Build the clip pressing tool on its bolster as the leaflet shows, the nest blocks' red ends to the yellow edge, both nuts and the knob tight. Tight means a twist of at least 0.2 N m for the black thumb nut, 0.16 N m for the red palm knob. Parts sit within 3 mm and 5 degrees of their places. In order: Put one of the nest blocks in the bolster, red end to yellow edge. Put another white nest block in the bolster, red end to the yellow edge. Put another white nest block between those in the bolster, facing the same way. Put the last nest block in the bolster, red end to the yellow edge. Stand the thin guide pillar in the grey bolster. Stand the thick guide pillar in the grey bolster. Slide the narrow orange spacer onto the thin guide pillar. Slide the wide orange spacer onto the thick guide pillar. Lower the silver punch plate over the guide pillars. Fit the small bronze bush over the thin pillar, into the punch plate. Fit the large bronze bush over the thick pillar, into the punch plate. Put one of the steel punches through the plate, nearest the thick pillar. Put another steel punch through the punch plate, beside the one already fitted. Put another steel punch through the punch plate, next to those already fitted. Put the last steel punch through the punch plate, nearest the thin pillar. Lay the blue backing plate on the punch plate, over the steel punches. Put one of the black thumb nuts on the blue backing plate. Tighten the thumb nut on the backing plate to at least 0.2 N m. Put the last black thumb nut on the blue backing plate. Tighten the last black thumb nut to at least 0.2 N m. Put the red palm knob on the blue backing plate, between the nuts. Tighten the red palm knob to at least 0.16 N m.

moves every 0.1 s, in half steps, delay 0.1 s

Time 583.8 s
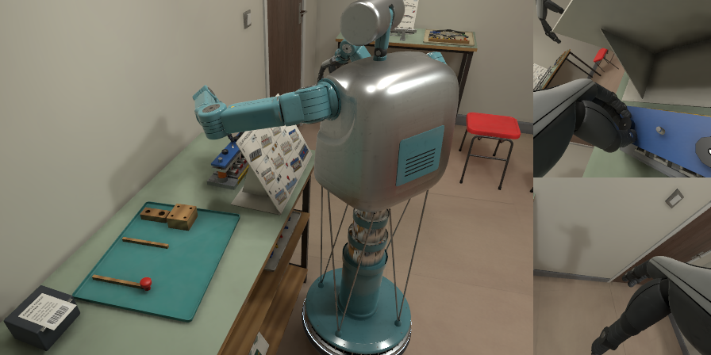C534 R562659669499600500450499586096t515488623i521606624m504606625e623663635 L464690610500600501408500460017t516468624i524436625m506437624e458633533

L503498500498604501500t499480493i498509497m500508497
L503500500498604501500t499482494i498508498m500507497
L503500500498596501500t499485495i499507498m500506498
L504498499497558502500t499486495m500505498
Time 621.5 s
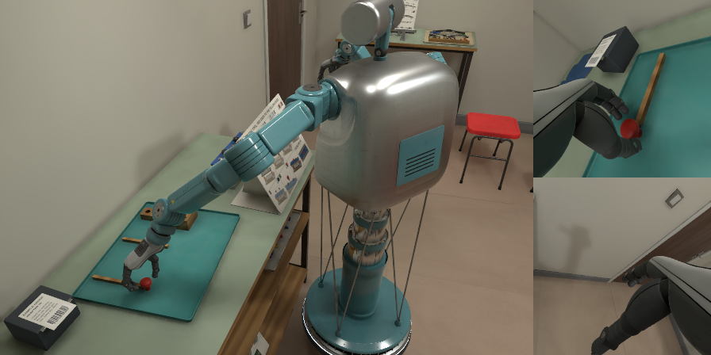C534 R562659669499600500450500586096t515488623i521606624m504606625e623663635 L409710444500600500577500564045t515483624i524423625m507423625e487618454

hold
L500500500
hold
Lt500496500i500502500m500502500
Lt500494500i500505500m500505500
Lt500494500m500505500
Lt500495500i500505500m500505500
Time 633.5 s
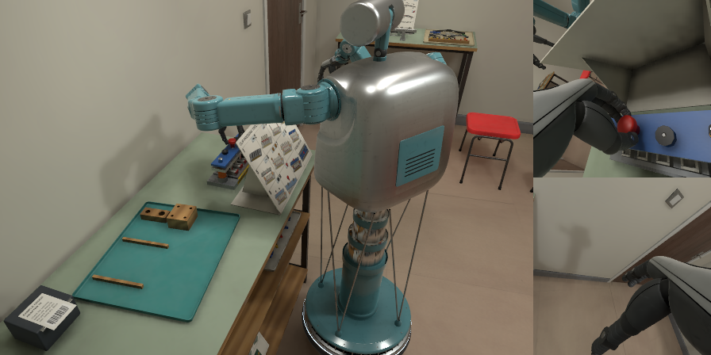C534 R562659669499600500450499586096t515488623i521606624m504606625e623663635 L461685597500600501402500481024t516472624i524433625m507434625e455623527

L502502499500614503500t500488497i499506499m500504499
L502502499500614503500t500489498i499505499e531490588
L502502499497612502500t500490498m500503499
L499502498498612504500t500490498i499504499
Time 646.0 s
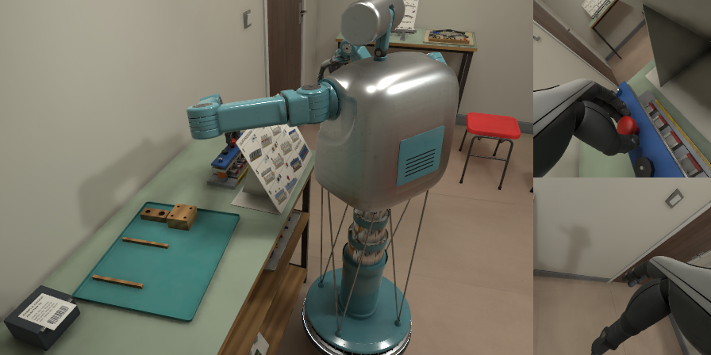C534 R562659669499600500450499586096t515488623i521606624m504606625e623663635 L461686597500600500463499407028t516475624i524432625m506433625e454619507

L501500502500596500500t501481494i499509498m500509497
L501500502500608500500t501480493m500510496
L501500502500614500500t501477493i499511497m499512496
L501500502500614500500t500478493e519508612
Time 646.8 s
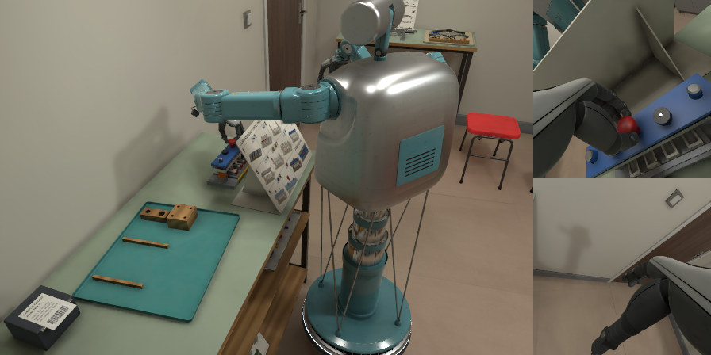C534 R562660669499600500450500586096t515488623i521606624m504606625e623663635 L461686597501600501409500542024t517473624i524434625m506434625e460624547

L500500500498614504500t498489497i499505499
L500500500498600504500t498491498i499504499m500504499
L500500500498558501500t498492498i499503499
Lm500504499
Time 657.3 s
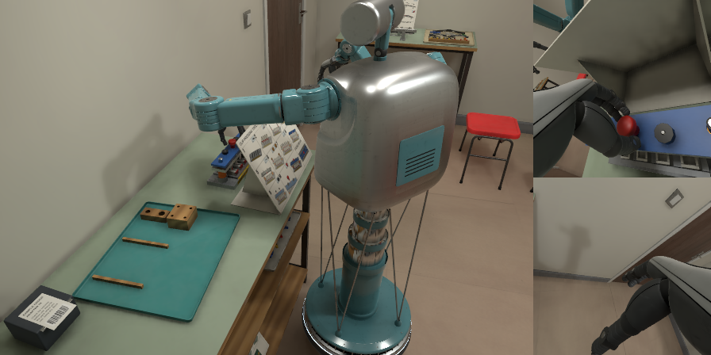C534 R562659669499600500449499586096t515488623i521606624m504606625e623663635 L461686597500600499405499468037t516479624i524428625m506428625e455624529

L500500500501400502500
L500500497502404499500
L502498499503412498500
L501498502503420500500
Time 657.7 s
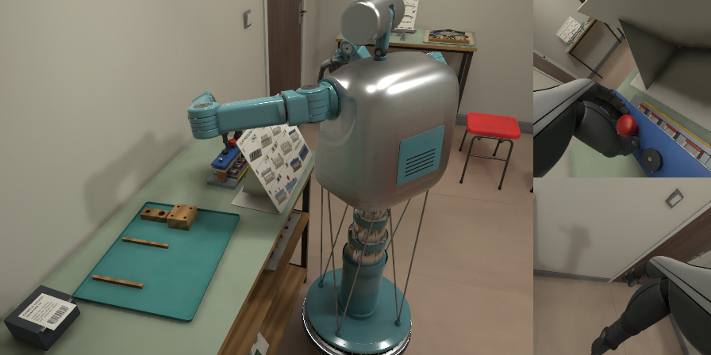C534 R562659669499600500450500586096t515488623i521606624m504606625e623663634 L461686597500600499450499414037t515479624i524427625m506427625e454621511

L501498502503444500500
L503498500502474499500
hold
hold
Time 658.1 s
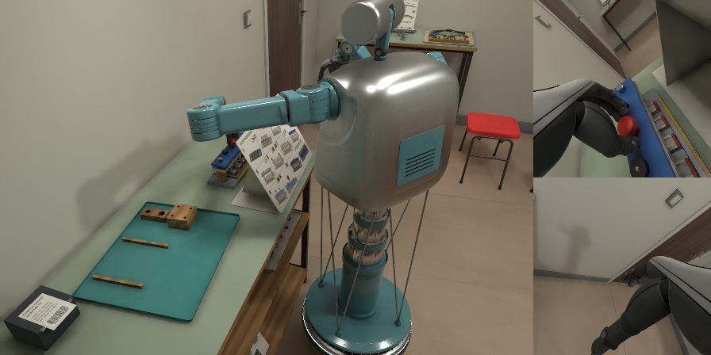C534 R562659669499600500450500586096t515488623i521606624m504606625e623663634 L461686597500600500481500402037t515479624i524427625m506427625e455620504

L498500501500502500500t500499500i500499500
L498500501500504500500t500495500i500504500m501504500
L500502500500508500500
L500502500500512500500t500495500m500504500
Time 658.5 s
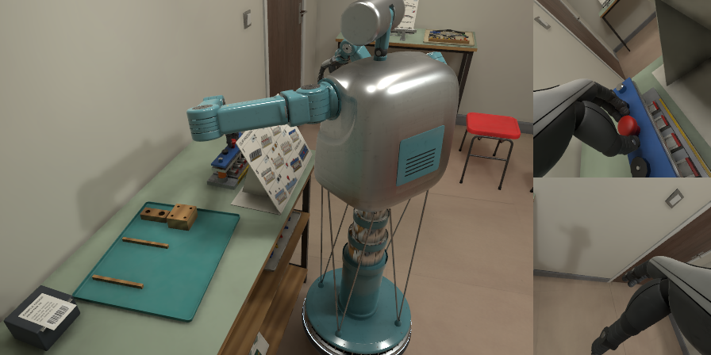C534 R562659669499600500450499586096t515488623i521606624m504606625e623663634 L461686597500600500479500402033t516477624i524429625m506429625e455620505

L500500500500518500500i500504500m500503500
L500500500500542500500t500491498m500503499
L500500500500568500500t501478493i499509498m500509497
L500500500500586500500t502471489i498513496m499512495
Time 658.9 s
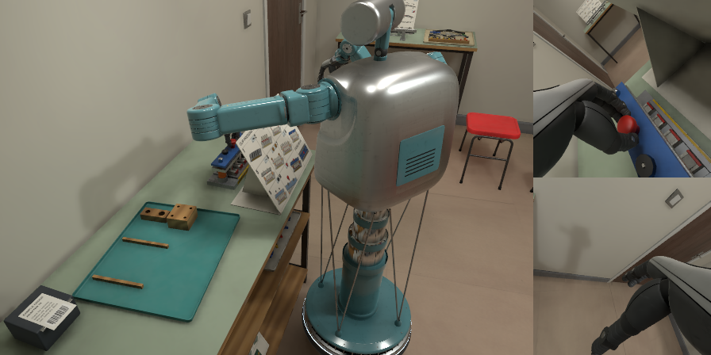C534 R562659669499600500450499586096t515488623i521606624m504606625e623663634 L461686597500600500456500410026t516473624i524432625m507432625e454620507

L501500502500600500500t501476492i498511497m499511496
L501500502500610500500t501478493i498512497m499512496
L501500502500612500500t501480494i499511497m500510497
L503500500498614501500t500483495i499509498m500508498e519506609
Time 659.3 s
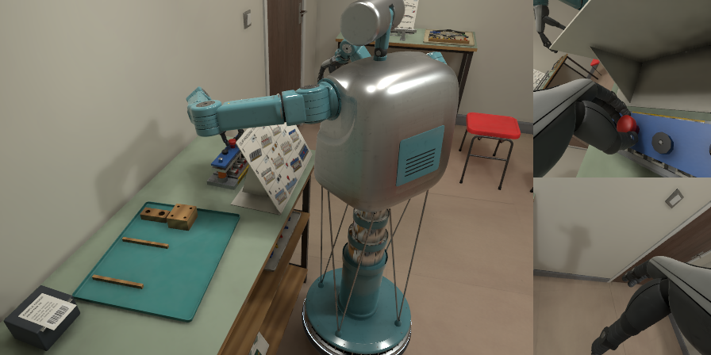C534 R562659669499600500450499586096t515488623i521606624m504606625e623663634 L461686597500600500407500463024t516472624i523433625m505434624e454625522

L503500500498614501500t500486496i499506498m501506498e525492610
L501500502498614501500t499489497i499505499m501505498
L500500500500614503500t499491498i500504499m500504499
L502500499500614503500t499491498m500503499e529488568
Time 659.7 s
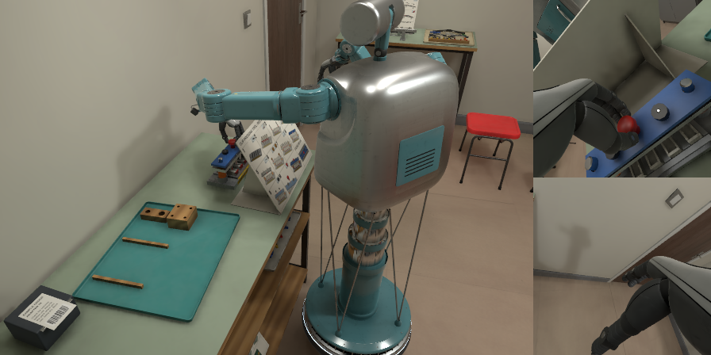C534 R562660669499600500450500586096t515488623i521606624m504606625e623663635 L461686597501600501410500544025t516473624i524433625m507433625e459625544

L500500500500614503500t499491498i499503499
L499500498498596504500t499491498e514480534
L499500498498554504500
Lt499490498
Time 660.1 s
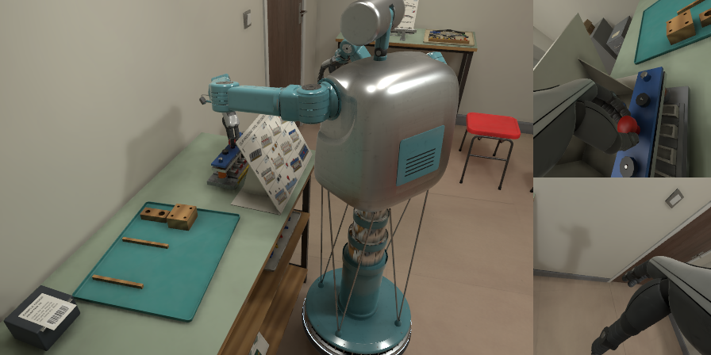C534 R562660669499600500450500586096t515488623i521606624m504606625e623663634 L461686597501600501463500593025t516473624i523433625m506433625e464622555

Lt499489497i500504499m500504498
hold
L500500500500498500500t500493498i500502499m500502499
L500500500500494500500t500499500i499500500m500501500
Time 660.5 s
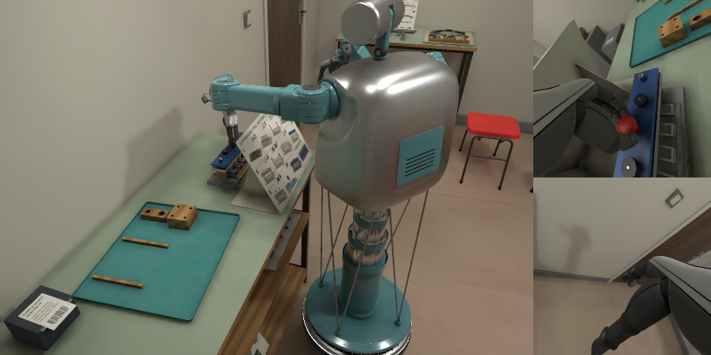C534 R562660669499600500450500586096t515488623i521606624m504606625e623663635 L461686597500600500465500594025t516473624i524433625m506433624e464621555

L499500498500478500500t500501500i499499500m500499500
L499500498500444500500t500502500i500498500m500498500
L500500500500414500500t500502500i500498500m500498500
L499500498500402500500t501502500i500497500m500497500e479506461
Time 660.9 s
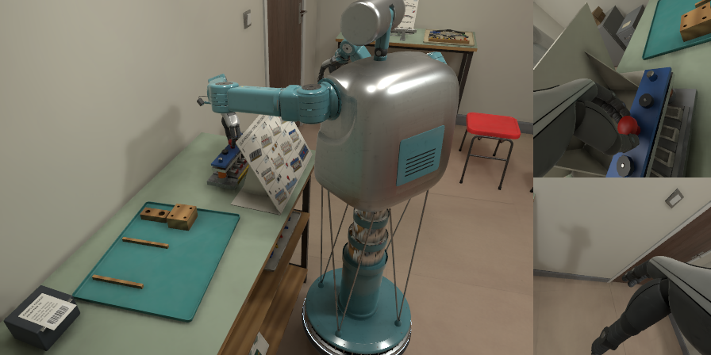C534 R562659669499600500450499586096t515488623i521606624m504606625e623663634 L461686597500600500440500580029t515476624i523431625m506432625e464622554

L499500498500402500500t501503500m500497500
L500500500500402500500t500503500i500499500
L500502500500402500500i500499500m500498500e471500422
L499500498502402499500
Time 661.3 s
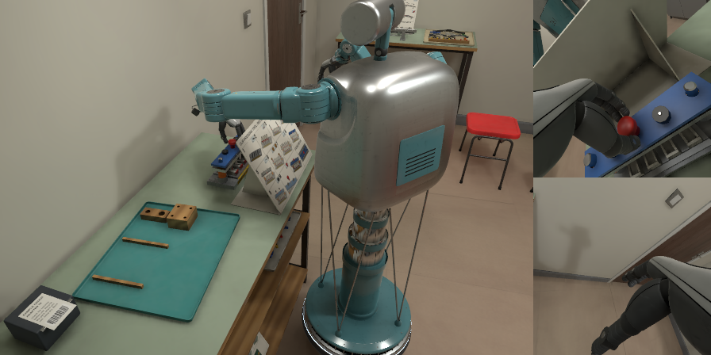C534 R562660669499600500450500586096t515488623i521606624m504606625e623663634 L461686597499600500402499520035t516479624i523429625m506428625e459624543

L499500498502402499500
L500500500502402499500i501499501
L500500500502402499500e491482408
L499500498501402502500
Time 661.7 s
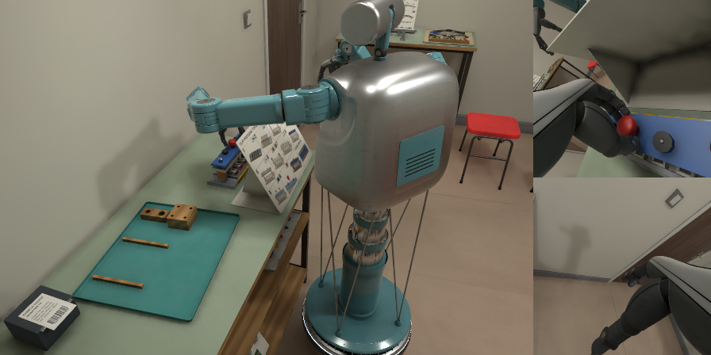C534 R562659669499600500449499586096t515488623i521606624m504606625e623663635 L461686597500600499414499449037t516479624i524427625m506427625e454623524

L502498499501406502500
L502498499503416500500
L503500500503424500500
L503500500502446499500
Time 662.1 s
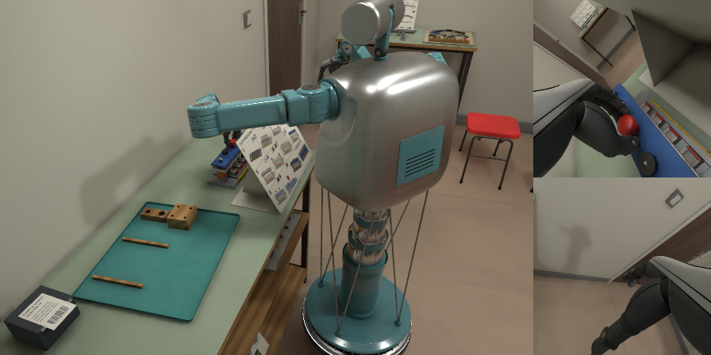C534 R562659669499600500450500586096t515488623i521606624m504606625e623663635 L461686597499600499470499405037t516479624i524427626m506427625e454619506

L503498500502476499500
L500500500502494499500
hold
L500500500t499499500i500502500
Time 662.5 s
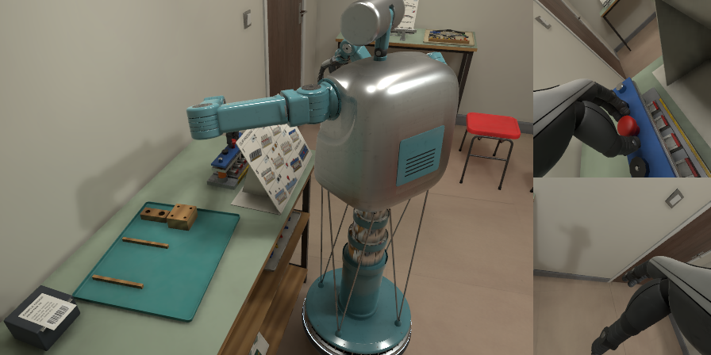C534 R562659669499600500450500586096t515488623i521606624m504606625e623663635 L461686597500600500480500402037t516479624i524427626m506427625e455618505

L500500500500502500500t499495500i500506500m500504501
L500500500500506500500
L500500500500510500500t500495500m500505500
L500500500500514500500t500496499i499504499m500502499
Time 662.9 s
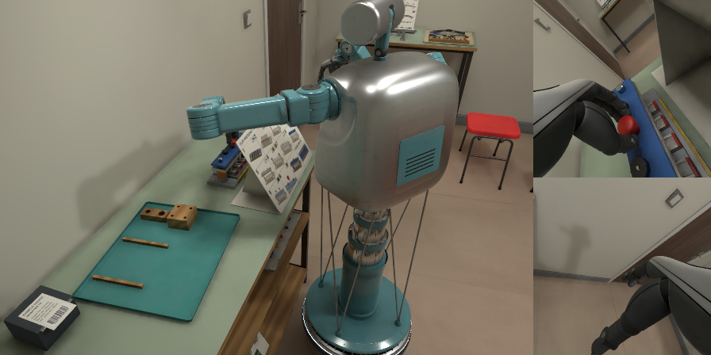C534 R562659669499600500450499586096t515488623i521606624m504606625e623663635 L461686597500600500477500403028t515475624i524432626m506431626e455619505

L500502500498532501500t501489497i499507498m500504498
L500502500498558501500t501487497i499509498m500505498
L500500500500574500500t501489497i499508498
L500500500500590500500t501487497i499510498m500506499
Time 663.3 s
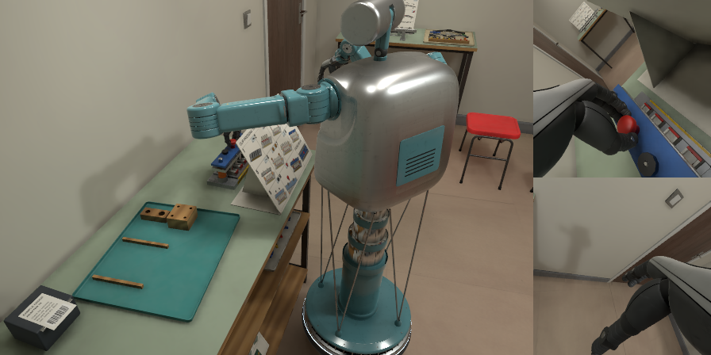C534 R562659669499600500450499586096t515488623i521606624m504606625e623663635 L461686597499600500449499414025t515473624i524433626m506433625e454620508

L500502500500604500500t501486496m500506498
L500502500500612500500t501485496m500507498
L500502500500614500500t500487497i498508498m500505498
L500502500498614501500t500490498i499507498m500504499e523502611
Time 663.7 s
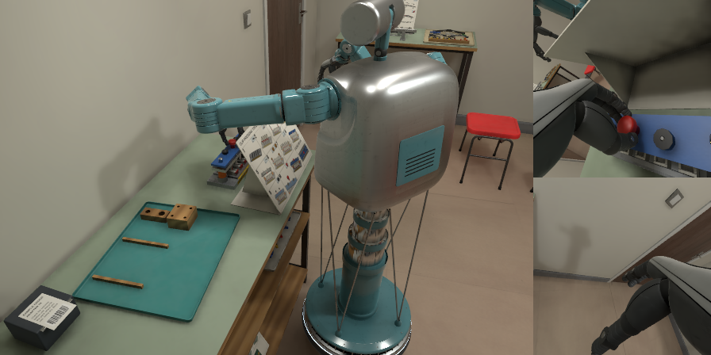C534 R562659669499600500450499586096t515488623i521606624m504606625e623663635 L461686597500600501404501473024t515473624i524434626m507434625e454624525

L500502500500614503500t500492498i499506498m500503499
L500502500500614503500t500493499i499505499m500502500e532492593
L500502500500612503500t500494499i499504499m500501500
L500502500498612504500
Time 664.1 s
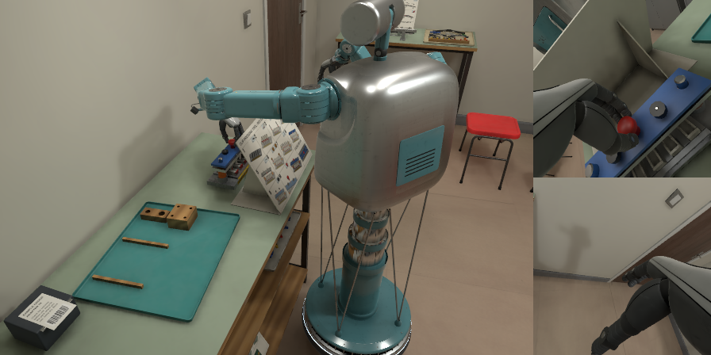C534 R562659669499600500450499586096t515488623i521606624m504606625e623663635 L461686597501600501415500553025t515474624i524434626m507434625e460624546

L500502500498610504500t500494499e520486542
L500500500500578503500t500495499i500503499m499500500
hold
L498502501500508503500t498496499
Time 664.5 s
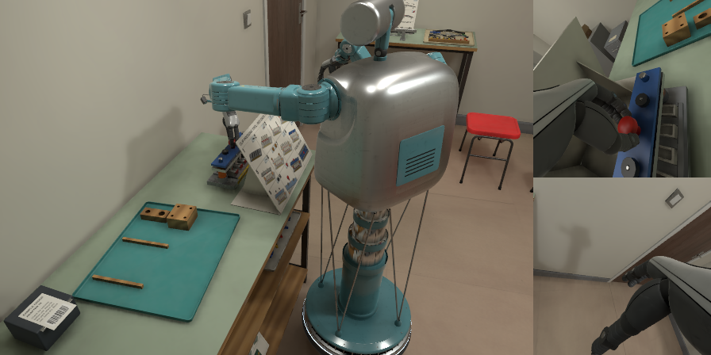C534 R562660669499600500450500586096t515488623i521606624m504606625e623663635 L461686597501600500464500593026t516474624i524434626m506433625e464622555

Lt498495499m501500500
Lt499493498i499504499m501501499
hold
L499500498500496500500t500498500i500502500m500501500
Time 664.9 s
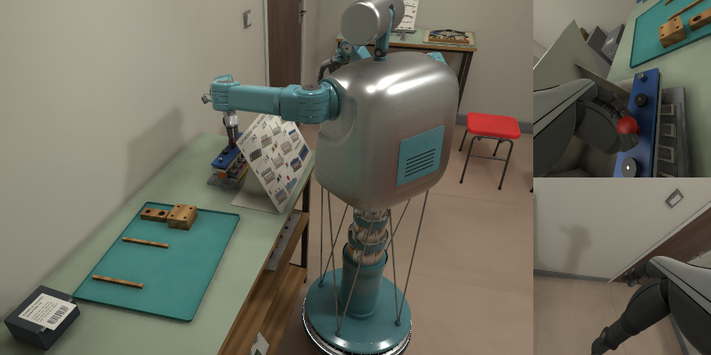C534 R562659669499600500450499586096t515488623i521606624m504606625e623663635 L461686597500600500466500594026t515474624i524434625m507433625e464621555

L499500498500490500500t500501500i500499500m499500500
L499500498500462500500t500502500m499499500
L500500500500426500500t500502500i500498500m499498500
L497502500500406500500t501502500i500497500m500497500
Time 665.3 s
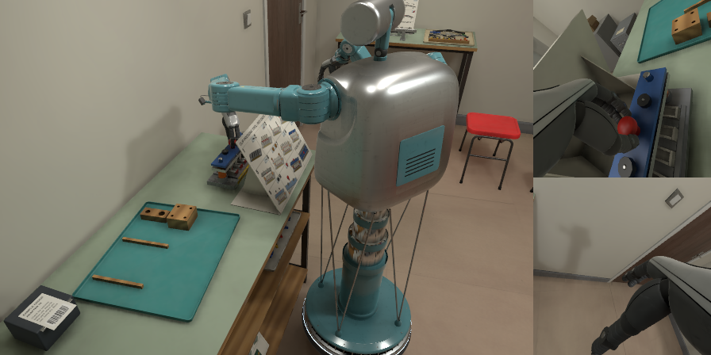C534 R562659669499600500450499586096t515488623i521606624m504606625e623663635 L461686597500600500447500585029t515476624i524433626m506432625e464622555

L499502498500402500500t501504500i500496500m500496500e478504452
L499500498500402500500t500503500i500495500
L500498500500402500500i500497500m501498500
L500500500502402499500
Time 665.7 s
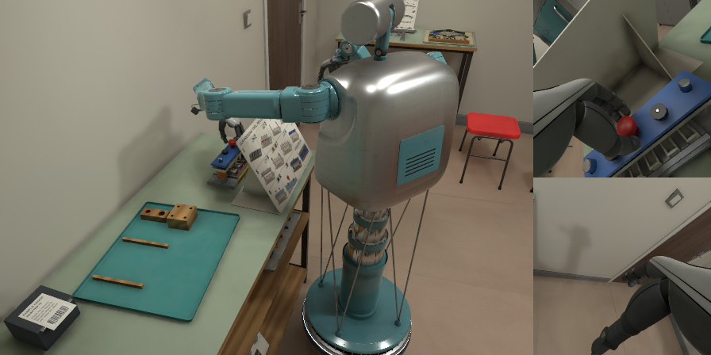C534 R562659669499600500450499586096t515488623i521606624m504606625e623663634 L461686596500600499404500529036t516479624i524428626m506428625e460624545

L500500500503402500500i499500500e474494405
L500500500501402502500m500499500
L502498499502402499500
L502498499502402499500
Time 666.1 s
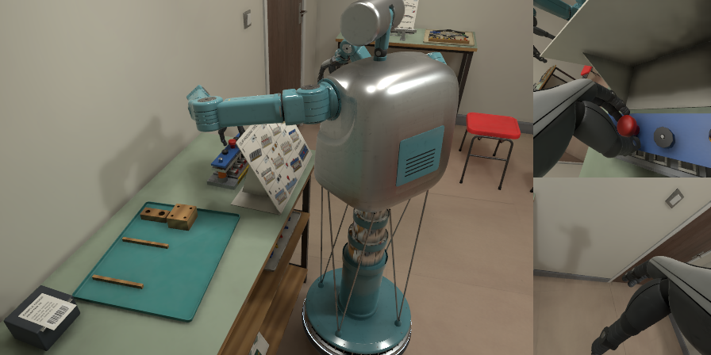C534 R562659669499600500449500586096t515488623i521606624m504606625e623663635 L461686597499600499410499457037t515480624i524427626m506427625e455623526

L500500497502402499500e499480417
L502500499503410500500
L502500499503420500500
L503500500502434499500
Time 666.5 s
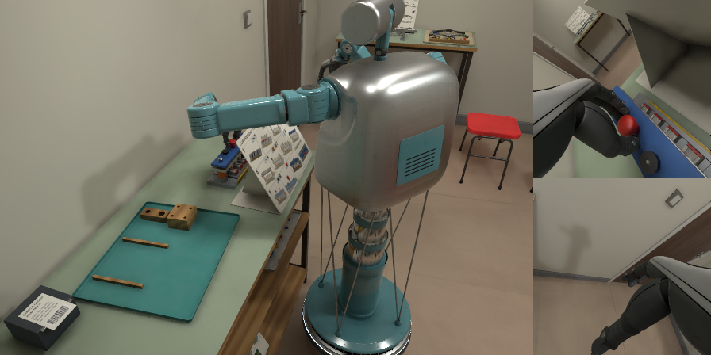C534 R562659669499600500450499586096t515488623i521606624m504606625e623663634 L461686597499600499458499409038t515480624i524427626m506427625e454620509

L501498502502462499500
hold
L502500499500498500500
hold
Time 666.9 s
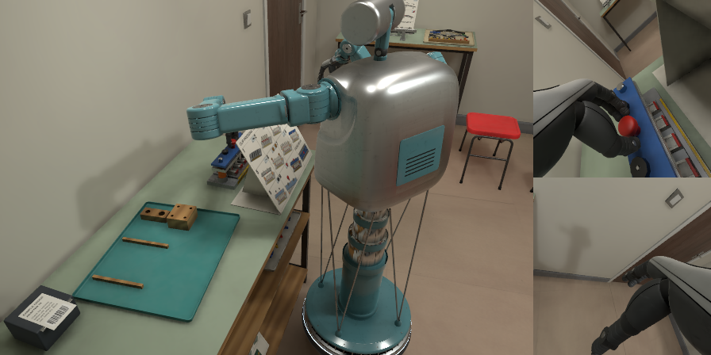C534 R562660669499600500450500586096t515488623i521606624m504606625e623663634 L461686597500600500480500402038t515480624i524427626m506427625e455619505

hold
L500502500500504500500t500496500i500505500m500503500
L498502501500508500500t500495500i500506500m500504500
L500500500500512500500t500495500m500504500
